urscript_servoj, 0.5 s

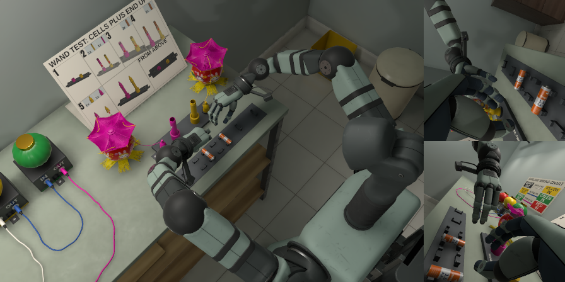R joints 117 17 6 74 -64 -28 -36, 551 -69 903, -13 52 -84, 36 82 45, 26, tips 13 20 105, 20 59 105, 6 59 106, -8 34 55. L joints 132 15 14 96 -35 -21 -88, 541 34 905, 34 -26 -90, 12 96 -23, 27, tips 13 -20 105, 20 -59 105, 5 -59 105, -8 -34 55. Torso joints 620. Base. Camera 53 430 2010, 36 -34 -87, -71 -70 -3
servoj([2.0373, 0.3051, 0.1087, 1.2834, -1.1205, -0.4922, -0.6295]) # right
rq_move(172) # right
set_thumb([0.013, 0.020, 0.105]) # right
set_index([0.020, 0.059, 0.105]) # right
set_middle([0.006, 0.059, 0.106]) # right
set_ring([-0.008, 0.034, 0.055]) # right
servoj([2.3042, 0.2556, 0.2509, 1.6674, -0.6195, -0.3650, -1.5274]) # left
rq_move(171) # left
set_thumb([0.013, -0.020, 0.105]) # left
set_index([0.020, -0.059, 0.105]) # left
set_middle([0.005, -0.059, 0.105]) # left
set_ring([-0.008, -0.034, 0.055]) # left
set_torso([0.620])
set_base([0.000, 0.000, 0.0000])

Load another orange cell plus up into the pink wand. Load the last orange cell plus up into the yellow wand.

servoj([2.1528, 0.0772, -0.0684, 1.3767, -1.1059, -0.5273, -0.9482]) # right
rq_move(171) # right
servoj([2.1944, 0.2261, 0.3289, 1.5343, -0.5571, -0.5780, -1.2225]) # left
rq_move(169) # left
set_thumb([0.013, -0.019, 0.105]) # left
set_ring([-0.008, -0.033, 0.055]) # left
set_base([0.000, 0.000, 0.0002])
